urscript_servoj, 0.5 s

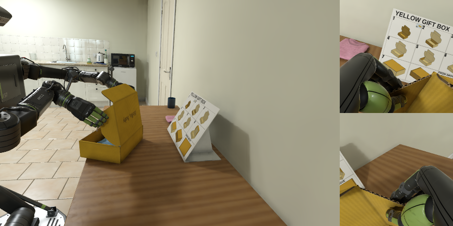R joints 67 44 -74 134 14 -104 146, 499 -151 228, 67 37 -64, 52 -85 6, 5, tips 15 35 125, 21 54 126, 4 55 125, -13 56 122, -27 61 109. L joints 73 52 -75 100 40 -42 108, 633 170 227, 39 -68 -62, -88 -47 -5, 1, tips 15 -36 125, 21 -53 126, 4 -52 126, -13 -56 122, -28 -63 110. Torso joints 378. Base. Camera 593 -999 511, 21 93 -29, 98 -20 5
servoj([1.1647, 0.7683, -1.2942, 2.3316, 0.2433, -1.8187, 2.5418]) # right
rq_move(243) # right
set_thumb([0.015, 0.035, 0.125]) # right
set_index([0.021, 0.054, 0.126]) # right
set_middle([0.004, 0.055, 0.125]) # right
set_ring([-0.013, 0.056, 0.122]) # right
set_little([-0.027, 0.061, 0.109]) # right
servoj([1.2681, 0.9142, -1.3009, 1.7454, 0.7021, -0.7265, 1.8906]) # left
rq_move(252) # left
set_thumb([0.015, -0.036, 0.125]) # left
set_index([0.021, -0.053, 0.126]) # left
set_middle([0.004, -0.052, 0.126]) # left
set_ring([-0.013, -0.056, 0.122]) # left
set_little([-0.028, -0.063, 0.110]) # left
set_torso([0.378])
set_base([0.000, 0.000, 0.0000])

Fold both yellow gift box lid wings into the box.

rq_move(255) # right
set_thumb([0.016, 0.047, 0.121]) # right
set_index([0.020, 0.049, 0.124]) # right
set_middle([0.004, 0.050, 0.124]) # right
set_ring([-0.013, 0.051, 0.121]) # right
set_little([-0.027, 0.050, 0.109]) # right
rq_move(255) # left
set_thumb([0.017, -0.054, 0.118]) # left
set_index([0.020, -0.044, 0.122]) # left
set_middle([0.005, -0.047, 0.123]) # left
set_ring([-0.013, -0.046, 0.121]) # left
set_little([-0.028, -0.049, 0.110]) # left
set_base([0.000, 0.000, 0.0001])
